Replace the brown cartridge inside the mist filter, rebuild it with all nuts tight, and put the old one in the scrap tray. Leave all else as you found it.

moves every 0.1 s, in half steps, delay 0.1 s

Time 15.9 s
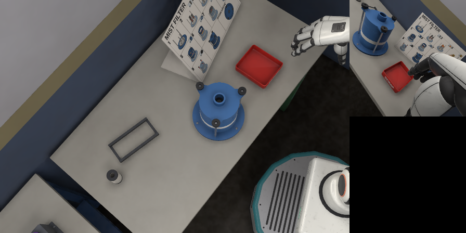C571 R598807403500600500405500531136t521485675i530648677m506649678r482650673l460647646e620726297

hold
Ri499500500m500497500
Ri497500500m500473498r500485502l500497502
Ri494500500m501438479r501441491l502469509
Ri493500499m502423446r502416458l509424494
Rm503444439r503429424l511413454
Rm502476456r501467433l506445432
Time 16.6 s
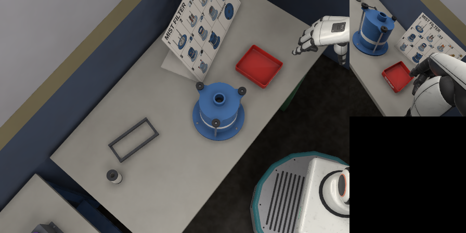C571 R598807403500600500405500531100t521484675i523644678m508567628r484563630l468570639e620726297

Rm501495483r501494465l502484452
R498500499m500498491r501500492l499503479
Ri499501500m500500494r501501498l501501494
R497496497t500506501i499496500m500500495l501501495
R494492492500498500500t500511501i500490500
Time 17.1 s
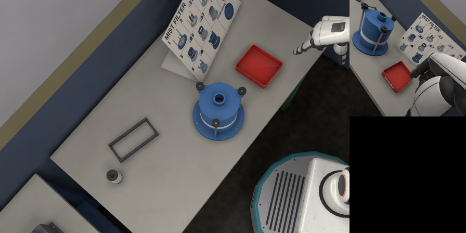C571 R598807403500600500405500531095t521486676i521642678m509562606r486557594l470555586e619726297

R485486487500496500500t500513501i500488500
R476480482500494500500t500513500i500489500
R466470475500492500500t500512500i500488500
R456460466500490500500t500513500i500488500
R451454462500488500500t500513500i500489500
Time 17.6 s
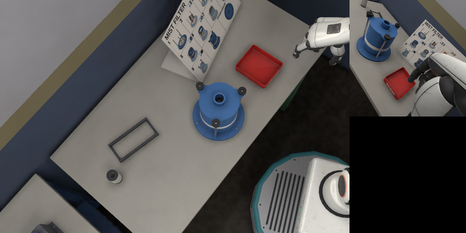C571 R590800397500600500403500524064t522506677i521622678m509562606r486557594l470555585e619726292

R445452461500488500500t500512500i500488500
R441456460500488500500t500511500i500488500
R438460455498486501500t500510500i500495500
R436468454498486501500t500509500i500495500
R433476453499488502500t500511499i501486498m500500498r500500498l500500498
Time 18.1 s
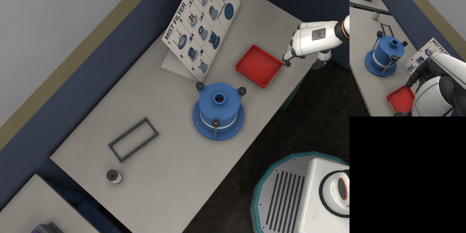C571 R574789385501600501401501512040t522524677i521609678m509562606r486557594l470555585e619726284

R432486455499488502500t500499500i500497500m501500500r500499500l501500500
R430492454498486501500t500502500i500497500m500500501
R428496456498486501500t500498501i499506501r500500501l500500501
R427498457499488504500t500501500
R428500456499488504500
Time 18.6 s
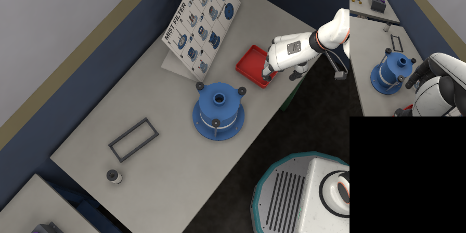C571 R555787373501600500400501500035t522527677i522605678m509562606r486557594l469555585e621726281

R428500456499486502500
R426500455499486502500
R428500456499488504500
R430500454499488504500
R426498455499488504500
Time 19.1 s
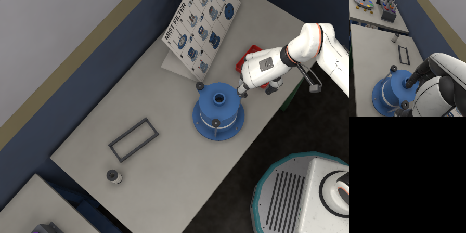C571 R535787360502600500401502487035t522527676i521606678m509562606r486557594l469555585e622726284

R425498457499486504500
R425500457501486504500
R428500460499488502500
R432500463499490502500
R443502468499490504500
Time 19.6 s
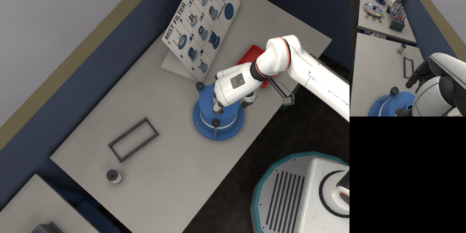C571 R515787349502600501403502475035t522527676i521606678m509562606r486557594l469555585e618726290

R455500474499492504500
R467498484499494504500
R480500490
R491500495
hold
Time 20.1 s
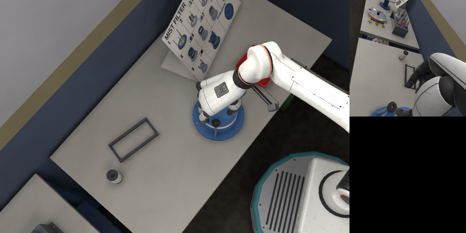C571 R507787344501600500404501471035t522527676i521606678m509562606r486557594l469555585e614726292

hold
hold
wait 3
R502498499
hold
hold
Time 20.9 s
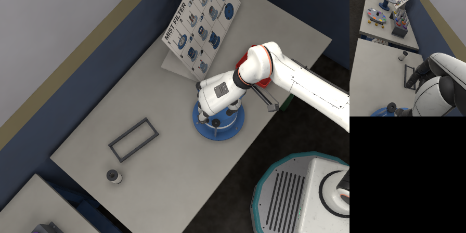C571 R507787344500600500404500471035t522527676i521606678m509562606r486557594l469555585e615726292

R502500501i500499500
R501508502500498500500t500501500
R501520502t500512498i501487498m500500498r500500498l501500498
R499542504t500502500i500497500m500500499r500500499l501500500
R496558507t500507499i500492499l501500500
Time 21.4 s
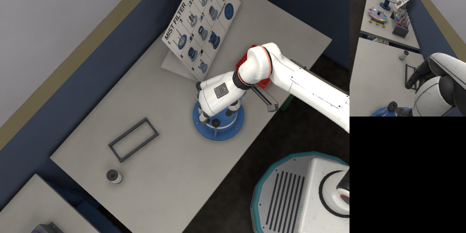C571 R507792344500600500405500470025t522534675i522598677m509561604r486557593l470555584e614726293

R497564510t500497501i499503501m500500501r500500501l500500501
R499560510502500501500
R500544508
R499526504
R500510500
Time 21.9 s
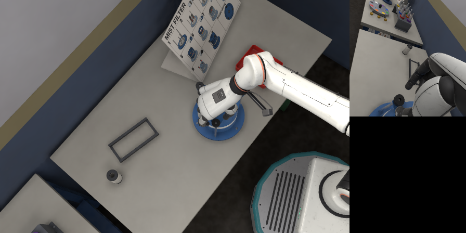C571 R505806347500600500405500470029t522532676i522601678m509561605r486557594l470555585e611726295

hold
hold
hold
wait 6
R502502501
R502508501
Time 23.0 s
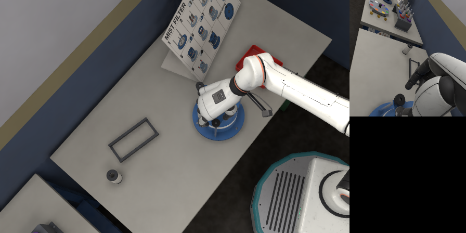C571 R506806347500600501405500470029t522532676i522601678m509561605r486557594l470555585e612726295

R502510499
R501510498
R501508498
R502510499
R502510501
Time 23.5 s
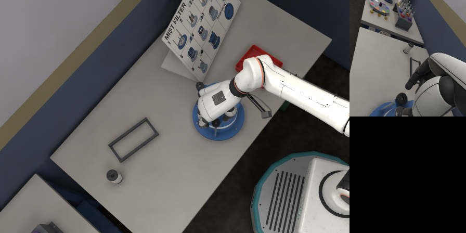C571 R506810347500600501405500470029t522532676i522601678m509561605r486557594l470555585e611726295

R502510501
R500508500499502502500
hold
R502500499500500500500
hold
hold
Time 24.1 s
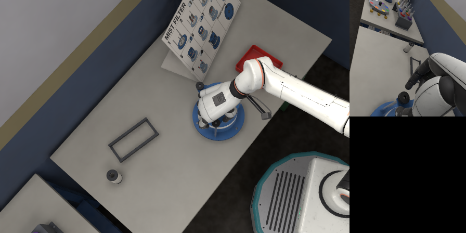C571 R506812346500600500404500470029t522532676i522601678m509561605r486557594l470555585e611726295

hold
R502502499
R502504499
R502502499
R502500499
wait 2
Rt500503500i500496500
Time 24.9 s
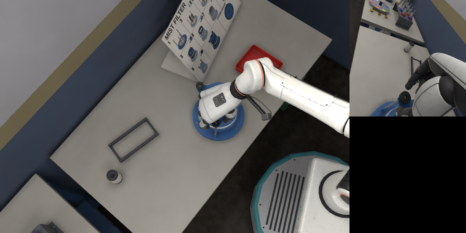C571 R506812346500600500404500470029t522532676i522601678m509561605r486557594l470555585e611726295

Rt500505500i500494500
hold
Rt500504500i500494499
Rt500503500i500494499
Rt500503500i500494500
Rt500503500
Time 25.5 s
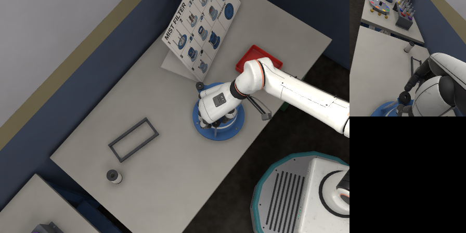C571 R506812346500600500404500470018t522538676i522593678m509561605r486557594l470555585e611726295

Rt500504500i500496500
Rt499504500i499500500
Rt499504500
Rt500504500
Rt500502499i500495499
Rt500505498i501491498m500500496r500501497l501501497
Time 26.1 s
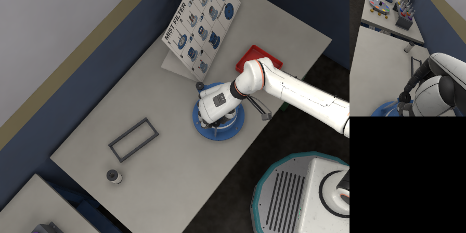C571 R506812346500600500404500470012t521543676i521591678m509561605r486557594l470555585e611726295

Rt500506498m500499495r500500496l501501496
Ri501491498r500500496
Rm500500495r500500496l501501496
Rm500500495r500500496
Rt500507499r500500496l501501497
Rm500500496r500501496l500501497
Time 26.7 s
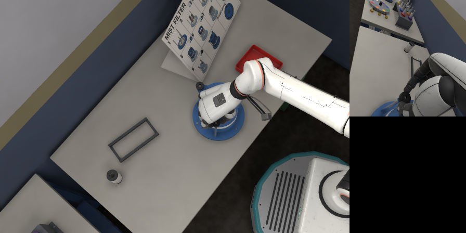C571 R506812346500600500404500470011t521543676i522589678m509561597r486557587l470557578e611726295

Ri501491498m500500496r500501496l500501497
Rm500500496r500501496l500501497
Rt501507498m500501496r499501496l500501497
Rt501508498i502490497l500501497
Rt501509498m500502498r499502498
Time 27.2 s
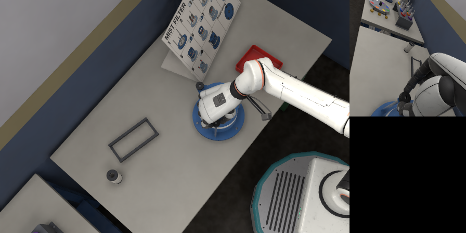C571 R506812346500600500404500470011t522543676i522589678m509562591r486558581l469559574e611726295

Rm500502498
Rr500502499
Rr500502499
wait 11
R502500499500494500500
R502500499500480500500
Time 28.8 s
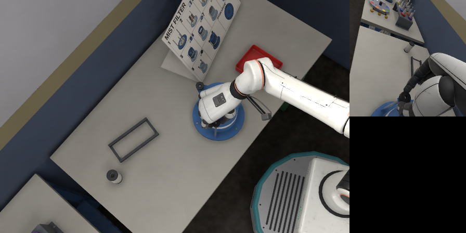C571 R506812346500600500405500469012t522543676i522589678m509564589r486561579l469559572e611726295

R500498500500472500500
R500500500500470500500
R502500501500470500500
R502498501498470499500
R500500500498470499500
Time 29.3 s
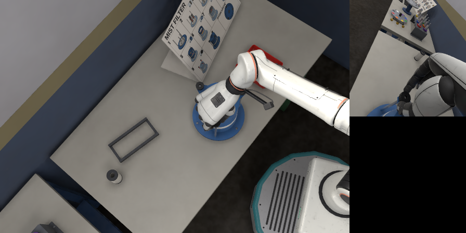C571 R506812346499600501418500443012t522543677i522589678m509564589r486561579l469559572e605728301

R500500500498470499500
R502498499499470498500
R501500498501470498500
R501500498500470500500
R501498498498470499500
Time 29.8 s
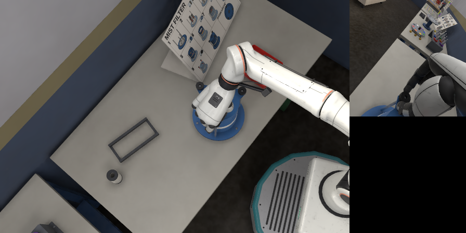C571 R506812346499600501437500422012t523543677i522589678m509564589r486561579l469559572e598730307

R500500500499470498500
R500498500499470498500
R501498498498470499500t498509497
R501500498500478500500
R501498498501490498500
